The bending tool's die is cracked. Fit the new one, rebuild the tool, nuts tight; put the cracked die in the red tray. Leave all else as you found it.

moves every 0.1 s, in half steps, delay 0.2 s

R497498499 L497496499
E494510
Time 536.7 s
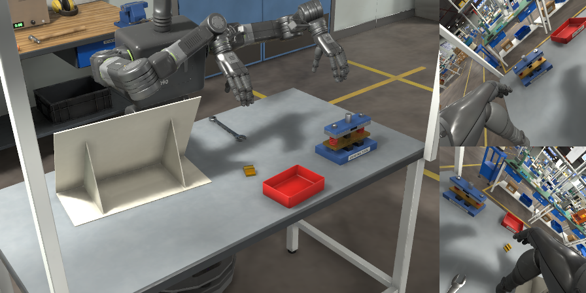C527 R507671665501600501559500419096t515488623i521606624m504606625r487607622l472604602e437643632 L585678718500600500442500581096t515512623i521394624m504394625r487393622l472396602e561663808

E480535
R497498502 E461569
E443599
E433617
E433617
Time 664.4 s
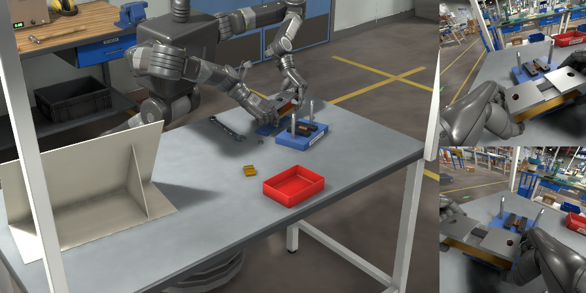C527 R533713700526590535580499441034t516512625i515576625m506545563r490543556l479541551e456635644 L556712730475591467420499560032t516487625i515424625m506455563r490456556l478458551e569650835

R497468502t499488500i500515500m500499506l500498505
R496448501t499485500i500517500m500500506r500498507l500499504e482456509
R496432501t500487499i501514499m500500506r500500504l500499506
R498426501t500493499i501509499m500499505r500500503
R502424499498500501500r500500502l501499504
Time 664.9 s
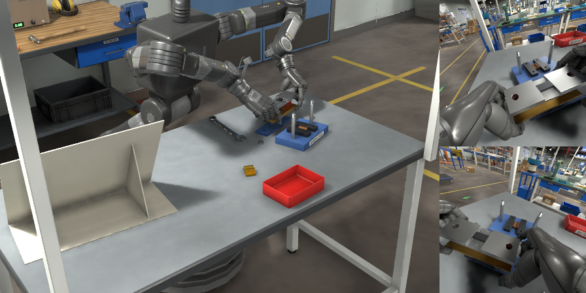C527 R533708700526590535580499441056t515498625i514594626m506544568r490541561l478540554e454631645 L556712730475591467420500560032t516487624i514424625m506455563r490457556l478458551e570650835

R524432482492500506500i500501500m500500502r500500502e489444526
R557448457481498514500r500500502e521442542
R590466440473498520500r500499501e557456552
R608482434470498523500r500499501e581474557
R609500455468500524500
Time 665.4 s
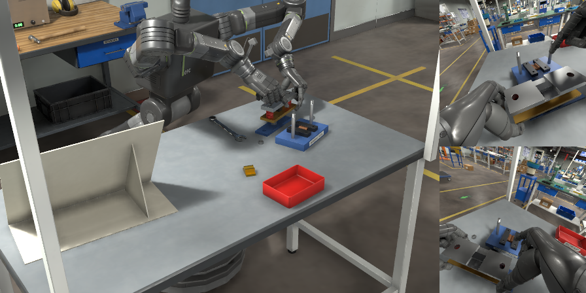C527 R538691696522593529581499441067t515491624i515602625m506543574r490541565l479539560e451617651 L555712730475591467420500560032t516487624i514424625m506455563r490456556l478458551e570650835

R604516499464500525500e625518576
R576542531470498520500e615552556
R537566530e576582511
R506574511494500502500e537584480
R494560499
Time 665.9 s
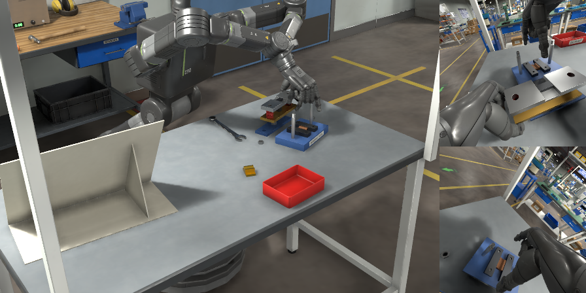C527 R563693689501600503582501442067t515491624i515602625m506544574r490540566l479539560e477618666 L556712730475591467420499560032t516487624i514424625m506455563r490457556l478458551e569650835

R494546499
R497542502
R498534504
hold
hold
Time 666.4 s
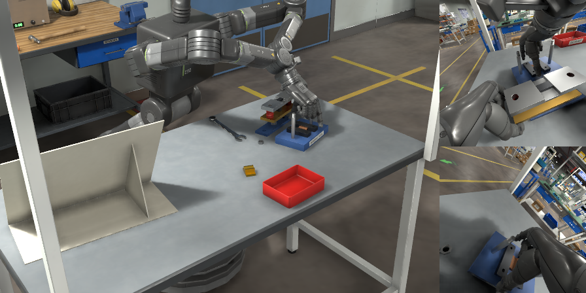C527 R564708690500600501582500442067t515491624i515602625m506544574r490540566l479539560e482632664 L556712730475591467420500560032t516487624i514424625m506455563r490456556l478458551e569650835

hold
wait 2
R496498498
hold
R496496498
hold
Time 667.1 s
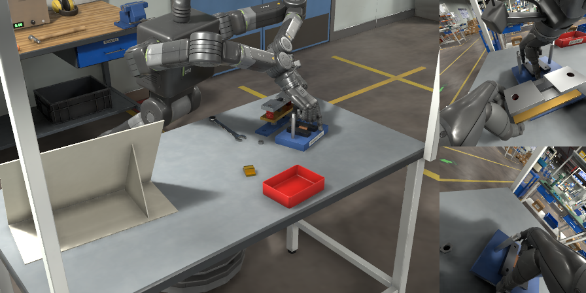C527 R564711690500600501582500442067t515491624i515602625m506544574r490540566l479539560e483633664 L556712730475591467420500560032t516487624i514424625m506455563r490456556l478458551e569650835

hold
hold
R497498500t500506501i500493501
R498500501
Rt500505500i500495500
Rt500503500i500497500
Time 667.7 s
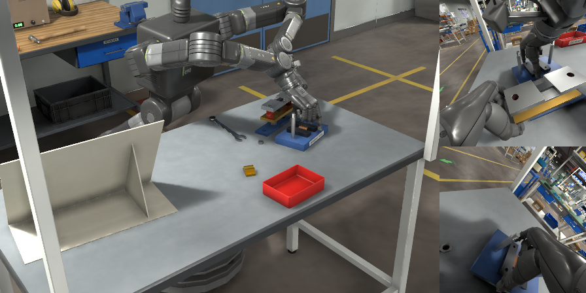C527 R564711690500600501582500442061t515494625i515597626m506544574r490540566l479539560e483633663 L556712730475591467420500560032t516487624i514424625m506455563r490457556l478458551e569650835

Rt500503500i500497500
Rt500504500i500496500
Ri500501500
Rt500499500i499500500
R497496500t500510501i500488501m500500499r500500499l500501499
Rt500523500i501476500m500500497r500500497l500500497
Rt501531498i502468497
Rm500500497r500500497l501500497
Rt501531498m500500497r500500497
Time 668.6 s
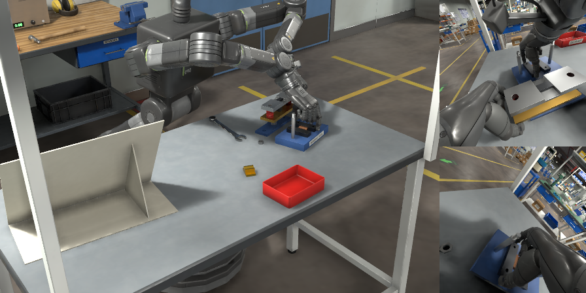C527 R564711690500600501582500442051t515501625i515591626m506544573r490540565l479539558e483633663 L556712730475591467420500560032t516487624i514424625m506455563r490456556l478458551e570650835

Rm500500497r500500497l501501498
R496492501m500500497r500500497l500500498
R497490500
R497486500m500500497r500501497l500500498
R498484501
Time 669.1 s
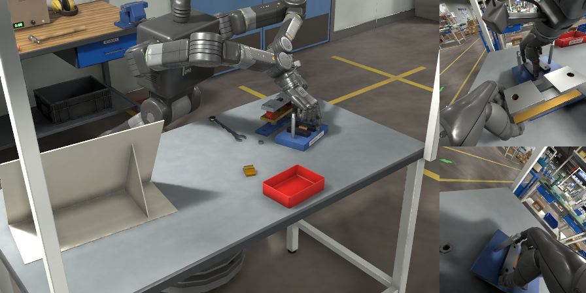C527 R564711690500600501582500442050t515502625i515591626m506544568r490540560l479539554e483633663 L556712730475591467420499560032t516487624i514424625m506455563r490456556l478458551e569650835

R498480501m500500497l500501498
R498478501
R497474500m500501498r499501499l500501499e498486504
R497460500e494480505
R497434500e488466507
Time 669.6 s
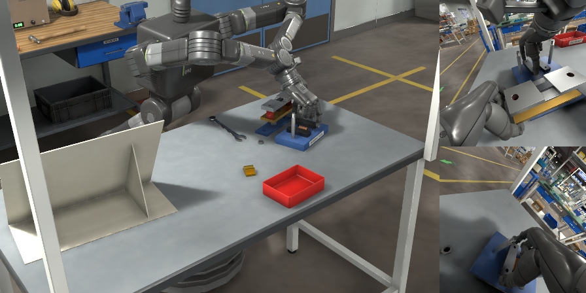C527 R564708690500600501582500442050t515502625i514590626m506544564r490541557l479540552e482632664 L556712730475591467420500560032t516487624i514424625m506455563r490456556l478458551e569650835

R489408488r500502499l500501499
R477388470
R455406444
R433448415e417478450
R421492395
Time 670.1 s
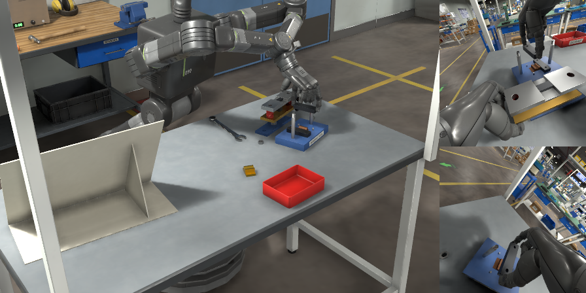C527 R563690688500600501582500442050t515502625i514590626m506545563r490543556l478541551e476623663 L556712730475591467420500560032t516487624i514424625m506455563r490457556l478458551e570650835

R417514390
R434548412
R459588446e469542466
R482616476e503552478
R495614494e522554486
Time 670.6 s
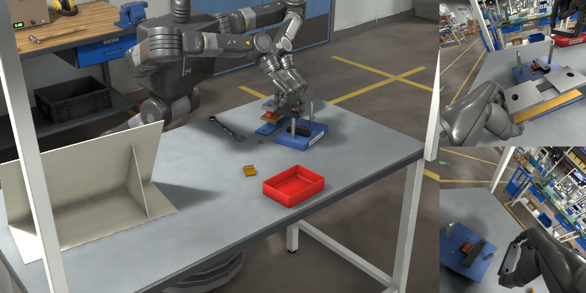C527 R545688664501600501582500442050t515502625i514590626m506545563r490543556l478542550e454624648 L556712730475591467420499560032t515487624i514424625m506455563r490456556l478458551e569650835

R497596500e524550492
R497570502e519536496
R497540502e512518499
R497516502e508508501
Re499502498
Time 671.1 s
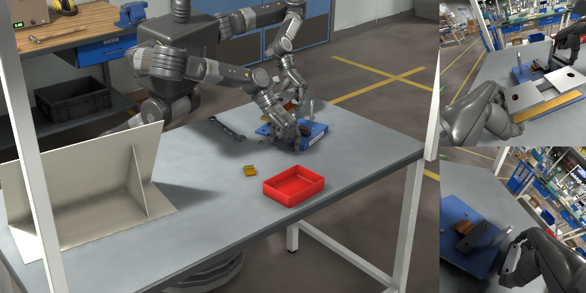C527 R543714661500600501582500442050t515502625i514590626m506545563r490543556l478542550e457636644 L556712730475591467420499560032t516487624i514424625m506455563r490456556l478458551e569650835

hold
hold
Rt501523499i502477499
Rt500508501i500492501
Rt500499500i500501500
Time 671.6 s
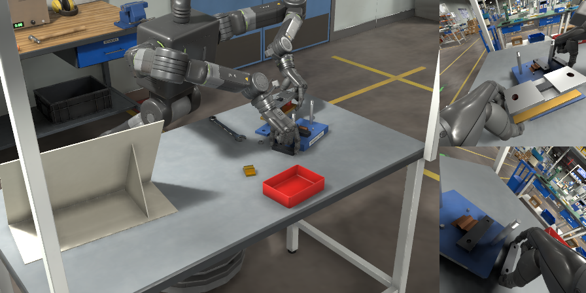C527 R543717661500600501582500442050t515502625i514590626m506545563r490543556l478542550e457638644 L556712730475591467420499560032t516487624i514424625m506455563r490456556l478458551e569650835

R497492500t500499500i500501500
R497484500t500499500i500501500
R497472500t500498500i500502500
R497452500t500495500i500506500m500500502r500499501l500499501
R501434504498500501500t500494500i500508500m500499506r500499502l500499503e493462510
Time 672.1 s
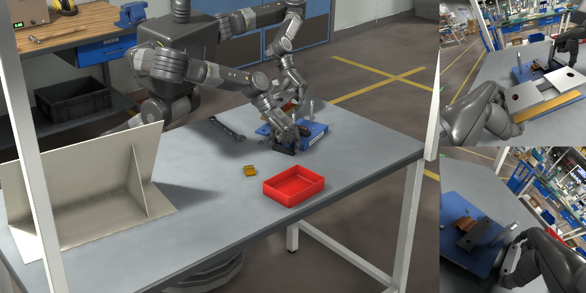C527 R543715661500600501582500442054t515499625i514593626m506545563r490543556l478542550e457637644 L556712730475591467420499560032t516487624i514424625m506455563r490456556l478458551e569650835

R511416522492500506500t500495499i501506499m500498507r500498506l501498506e516446528
R529412546482500513500m500499507r500499504l500500504e554440552
R551442577470500523500t500499500m500500505r500497504l500500502e608450587
R563482597462500529500m500501504r500498503l500500502e642472616 L498494501
R555524589465500524500r500499503e627518595
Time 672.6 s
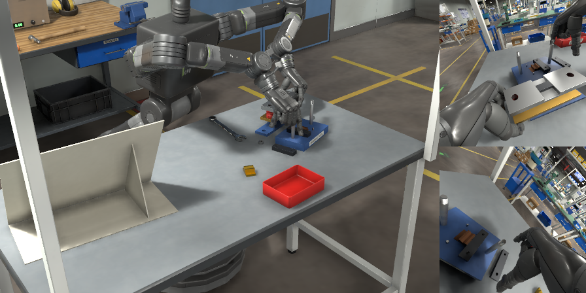C527 R546699665496600495582500442063t515492624i515598626m506543570r490541561l478540556e460627649 L555712730475591467420499560032t515487624i514424625m506455563r490456556l478458551e569650835

R536550561476500515500m500500501e592542566
R514554525490502507500r500500502l501500502e549542528
R502546506497500502500r500501502e526534511
R499540498e514538495
R497536500l500499501e509542488
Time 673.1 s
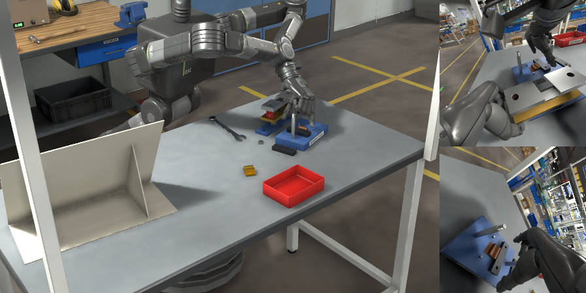C527 R557704682479594472581501442064t515492624i515598626m506544574r490539565l478540558e486629669 L556712730475591467420499560032t516487624i514424625m506455563r490457556l478458551e570650835

R497524500e504532489
Re502514496
Ri500505499
Ri500506498
Ri500504499
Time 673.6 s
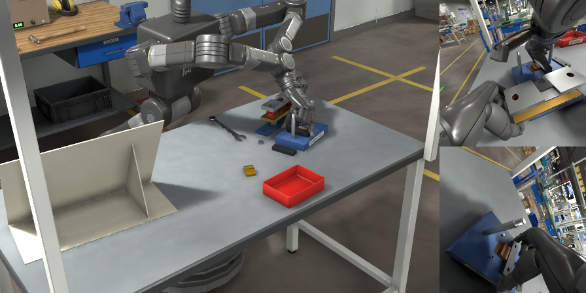C527 R557711682479594472581501442064t515492624i515598626m506543574r490540566l478539560e487636667 L556712730475591467420499560032t516487624i514424625m506455563r490457556l478458551e570650835

Rt500505500i500495500
R499496496i500492501
Rt500505500i500493501
Rt500504500i500494500
Rt500505500
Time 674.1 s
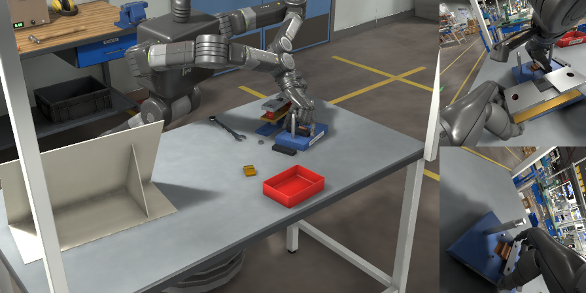C527 R557711682479594472581501442059t515496625i515597625m506543574r490540566l478539560e487636667 L556712730475591467420499560032t516487624i514424625m506455563r490456556l478458551e569650835

Rt500505500i500501500
Rt500502500
Rt500510501i500487501m500500499r500500499l501500499
Rt501522500i501474499m500500497r500500497l501500497
Rt501532498i502466497
Rm500500497r500500497l501500497
Rt501533497m500500497r500500497l501501497
Rm500500497r500500497
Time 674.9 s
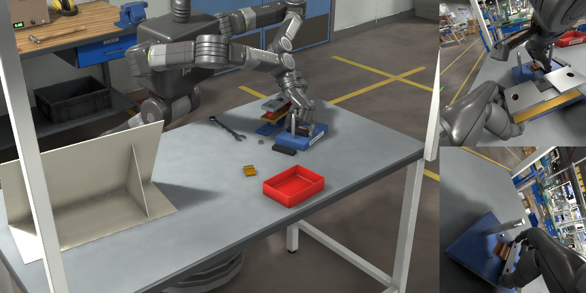C527 R557711681479594472581501442050t515502625i515591626m506544572r490540564l479539557e487636667 L556712730475591467420499560032t516487624i514424625m506455563r490457556l478458551e569650835

Rm500500497r500500497l500500498 Lt501488499i502512498
R497494500m500500497r500500497l500500498
R497490500
R497486500m500500497r500501498l500501498 Lt501486498
R497484500
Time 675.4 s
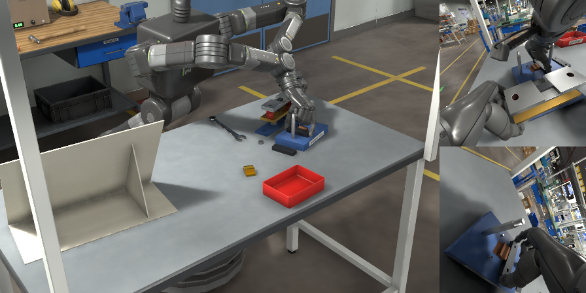C527 R557711681479594472581501442049t515503625i515591626m506544567r490540559l479539553e487636667 L556712730475591467420499560032t516487624i514425625m506455563r490456556l478458551e569650835

R497482500
R499480498m500501498r499501499l500501499
R499476498
R499470498
R497446500r500502499
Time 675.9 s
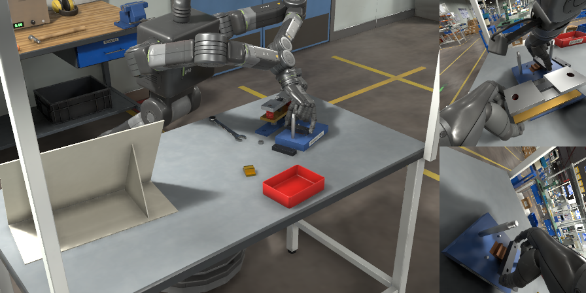C527 R557708681479594472581501442050t515502625i515591626m506544563r490541557l479541551e486635667 L556712730475591467420499560032t516487624i514424625m506455563r490456556l478458551e569650835

R494422499
R486398495e473448500
R475396486e462446493
R449430449e440464463
R425472411e415486434
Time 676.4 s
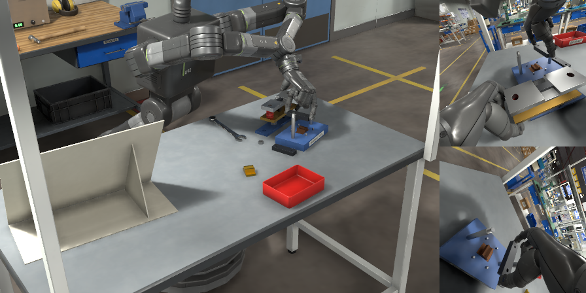C527 R557693681479594472581501442050t515502625i515591626m506545562r490543556l478541551e483627666 L556712730475591467420499560032t516487624i514424625m506455563r490456556l478458551e569650835

R413506388e401504422
R419520393e408516431
R445560427e447532453
R471602462e491550472
R489620486e517556482
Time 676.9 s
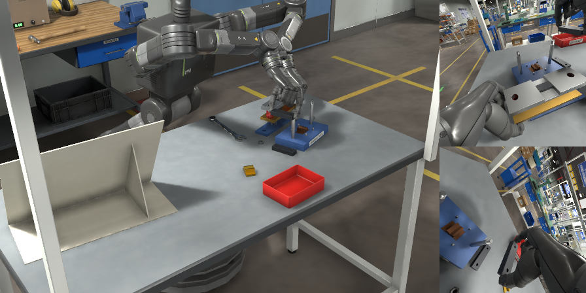C527 R540687660480594472581501442050t515502625i515591626m506545562r490543556l478541551e462624652 L556712730475591467420499559032t515487624i514424625m506455563r490456556l478458551e569650835

R495608496e527556492
R497582502e522542496
R495558504
R497528502
hold
